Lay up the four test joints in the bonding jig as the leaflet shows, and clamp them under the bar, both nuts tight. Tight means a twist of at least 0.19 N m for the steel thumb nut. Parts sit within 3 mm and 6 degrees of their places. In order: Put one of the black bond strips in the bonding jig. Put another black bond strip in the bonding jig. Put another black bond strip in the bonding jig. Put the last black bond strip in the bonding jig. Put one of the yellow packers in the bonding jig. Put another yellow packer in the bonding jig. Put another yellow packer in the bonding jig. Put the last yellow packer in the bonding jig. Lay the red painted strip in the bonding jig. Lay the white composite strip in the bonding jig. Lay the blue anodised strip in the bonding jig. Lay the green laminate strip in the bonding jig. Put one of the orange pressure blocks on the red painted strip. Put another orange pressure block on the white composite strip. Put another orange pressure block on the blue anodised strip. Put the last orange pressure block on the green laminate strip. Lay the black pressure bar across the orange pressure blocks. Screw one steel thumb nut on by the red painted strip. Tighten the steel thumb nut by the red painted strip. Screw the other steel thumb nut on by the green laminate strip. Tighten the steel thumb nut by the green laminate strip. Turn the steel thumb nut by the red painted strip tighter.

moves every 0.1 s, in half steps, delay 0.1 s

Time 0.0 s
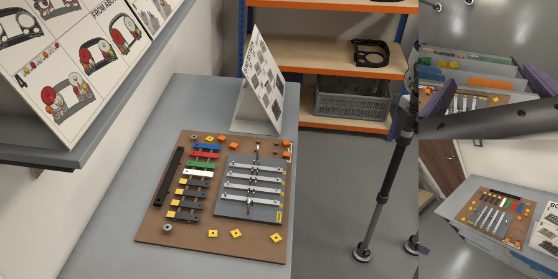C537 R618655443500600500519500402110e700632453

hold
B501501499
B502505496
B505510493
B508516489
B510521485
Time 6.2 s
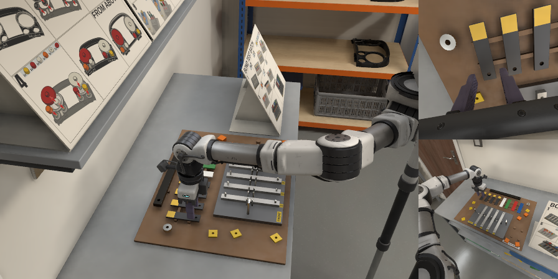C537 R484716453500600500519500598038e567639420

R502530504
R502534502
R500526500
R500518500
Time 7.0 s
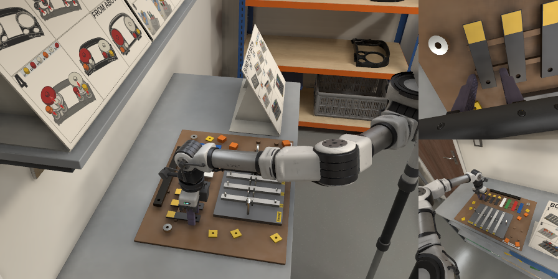C537 R485723454500600500520500598038e566643420

hold
hold
hold
hold
hold
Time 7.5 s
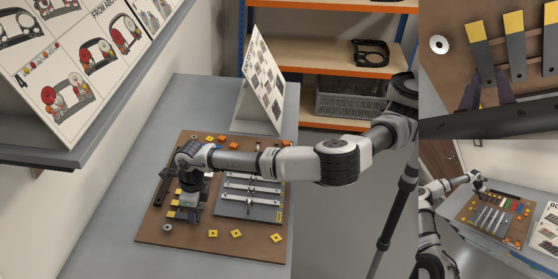C537 R485723453499600500520500598024e566643420

R500502502
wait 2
R502486502
R506466501
R514440503500500502500
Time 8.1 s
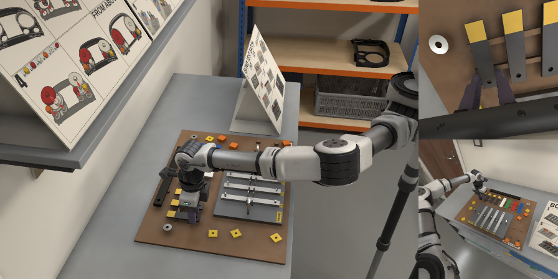C537 R485722454500600500520500598024e566642420

R527424506500500504500
R547422508500500506500
R567432508502500506500
R581450509502500506500
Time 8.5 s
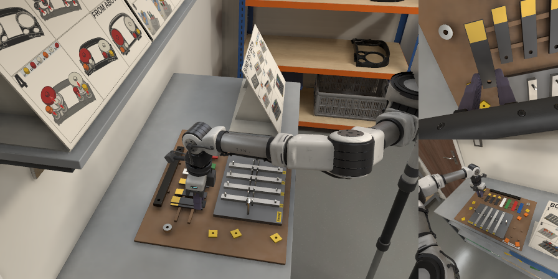C537 R491707455496600500520500598024e573633416

R587468513502500504500e568486454
R592484516502500504500e565502457
R594494516e563500463
R600502518e561514463
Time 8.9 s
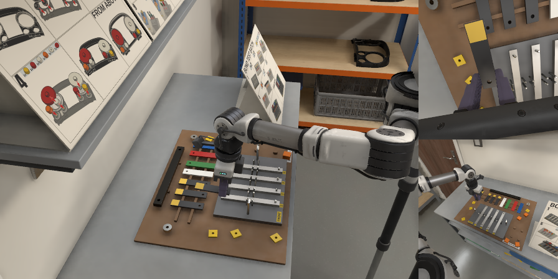C537 R509699458492600502520500598024e588627407

R602510520500500500500e557522465
R600524518
R596534518
R580550517
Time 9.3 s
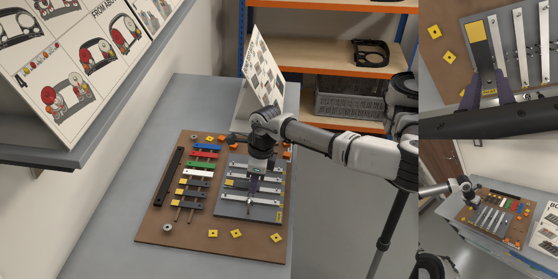C537 R530701462491600501520500598024e601630400

R562560517
R535554511
R514540505
R504522502
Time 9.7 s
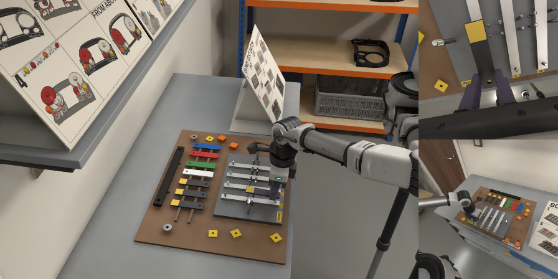C537 R543713465491600502520500598024e606632398

hold
R500500500
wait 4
R498498498
R498502498
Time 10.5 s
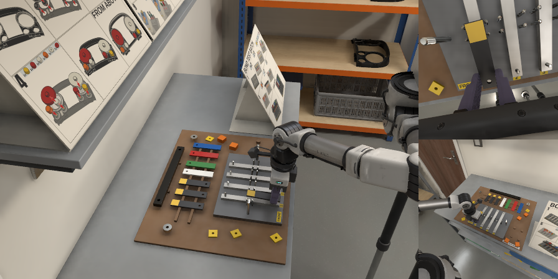C537 R544715465491600502520500598024e605634397

R498508500
R500512500
R500512500
R502512500500500498500
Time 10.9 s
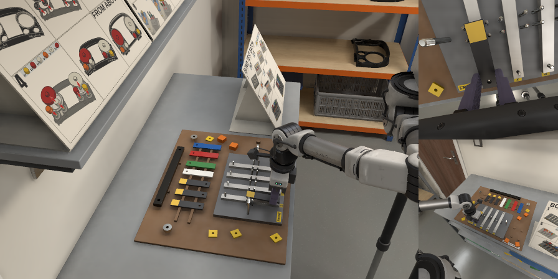C537 R543717465491600502520500598024e605635397

R500510502497500490500
R500508502497500484500
R500506502497500488500
hold
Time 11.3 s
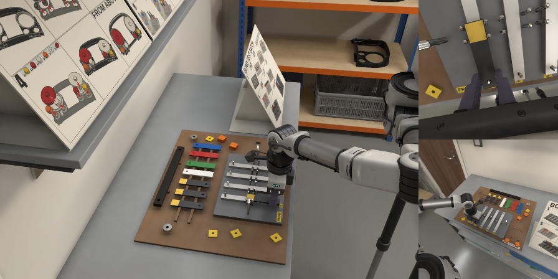C537 R543719465498600500520500598024e601635399

R500500500
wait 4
R498500500
hold
hold
R500502500500500498514
hold
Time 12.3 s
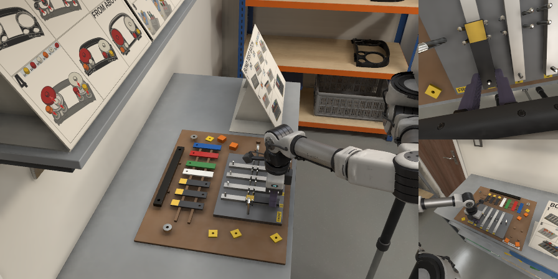C537 R543719465500600500520500598024e600635399

hold
R500502500500500500500
R500500500
hold
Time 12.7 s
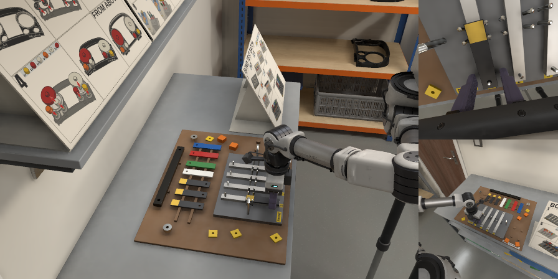C537 R543719465500600500520500598038e599635399

R500496500
R500482500
R496464498
R482440498
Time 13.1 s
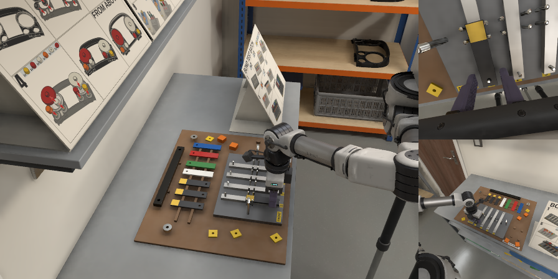C537 R543717465500600500520500598038e600634399

R461426495
R435434495
R413452495
R402474498
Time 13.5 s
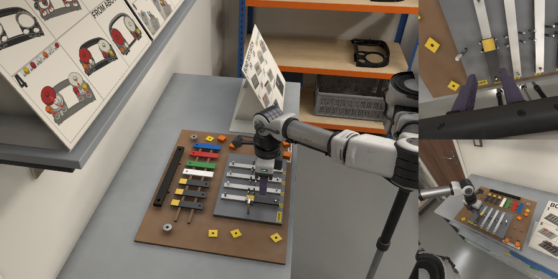C537 R533703464500600500520500598038e598629402

R396490499
R392498501
R390504501
R394516501
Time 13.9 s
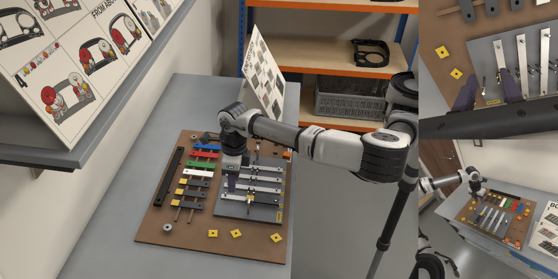C537 R510700464501600500520500598038e584630409

R400530502500498502500
R416548501
R434562501
R460562501
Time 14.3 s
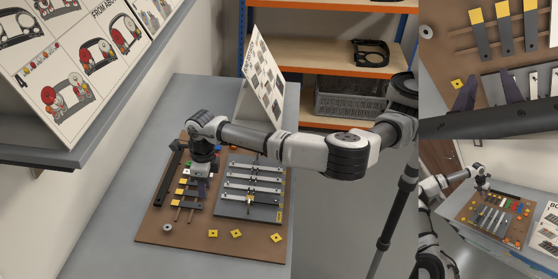C537 R491708464501600500519499598038e570637418

R482550503
R496528502
hold
R500502498
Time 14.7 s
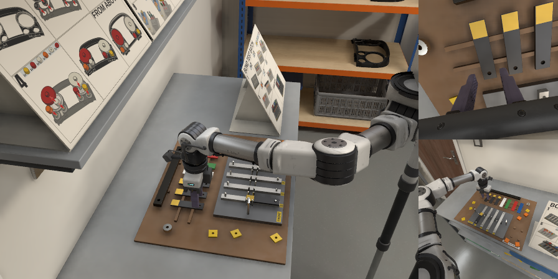C537 R487716465500600500519500598038e565643421

hold
R500502500
R498514500
R498526502500502500500
R500530502
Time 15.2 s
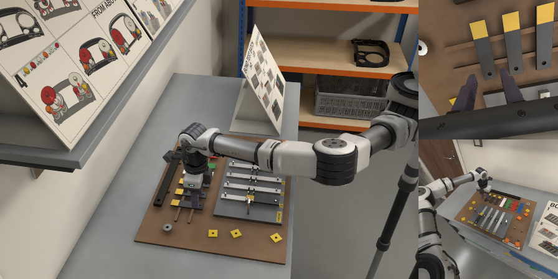C537 R487717465500600500519500598038e565644421

R500524504
R500516502
R500508500
hold
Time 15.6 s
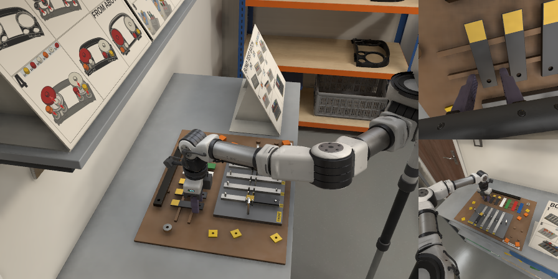C537 R487722465500600500520500598038e564646421

hold
R500502500500500500477
hold
hold
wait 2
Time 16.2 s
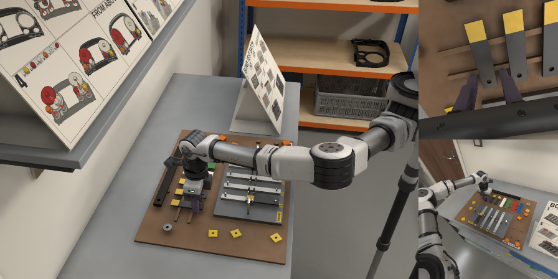C537 R487722465500600500520500598029e564646421

hold
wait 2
R500486502
R506468503
R525450508500500502500
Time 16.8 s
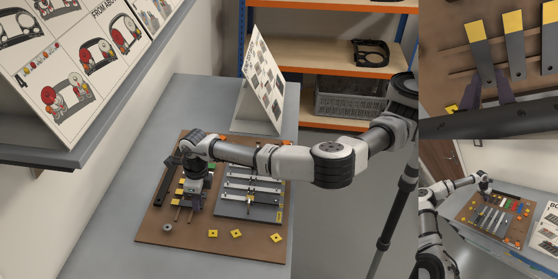C537 R487721465500600500520500598024e565646421

R547444514500500504500
R570452516500500506500e549466460
R588466517502500506500
R598482520502500506500
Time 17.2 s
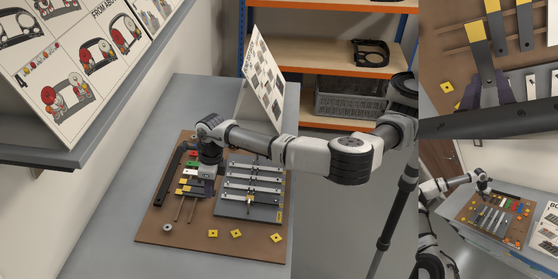C537 R499710468496600500520501598024e571639416

R602492522502500504500
R600498520502500504500
R596504518
R596508518
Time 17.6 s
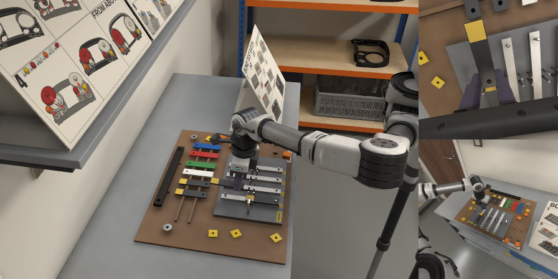C537 R520709472491600502520500598024e584633408

R596512520500500500500
R590514519
R579518513
R555522509
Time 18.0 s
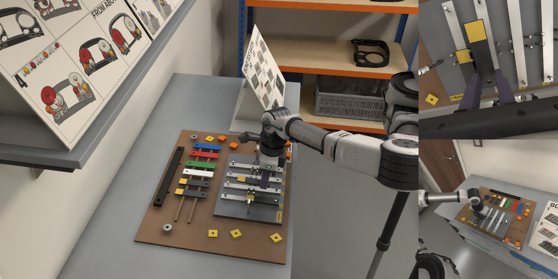C537 R539711477491600502520500598024e593631403

R531524507
R512516503
R504506502
hold
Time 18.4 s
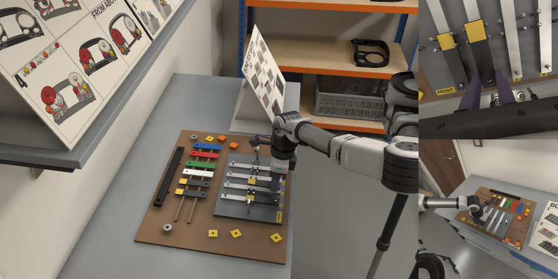C537 R545715478491600502520500598024e595631402

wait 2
R502500498
hold
R502506498
R502510500
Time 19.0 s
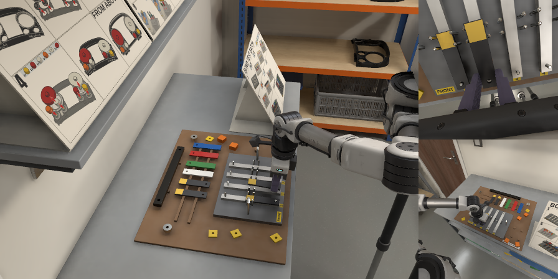C537 R546715478491600502520500598024e595631402

R502514500
R502514500
R500514500500500496500
R500510500497500486500
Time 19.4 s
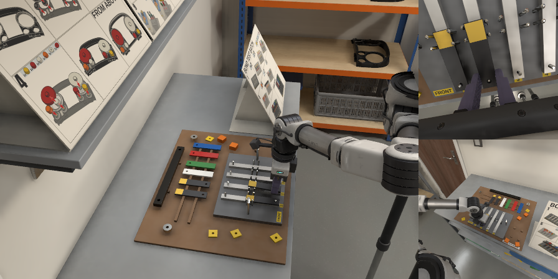C537 R546718477491600502520500598024e595633402

R500508500497500482500
hold
hold
R500500500500500500500
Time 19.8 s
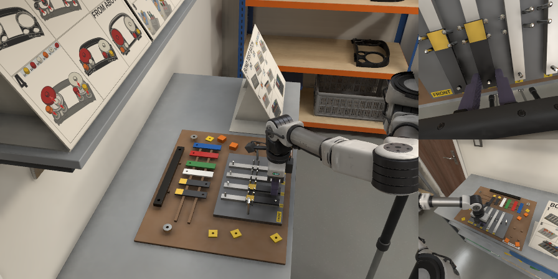C537 R546719477500600500520500598024e591633404

hold
hold
hold
R500500500500500500515
R500500500500500500514
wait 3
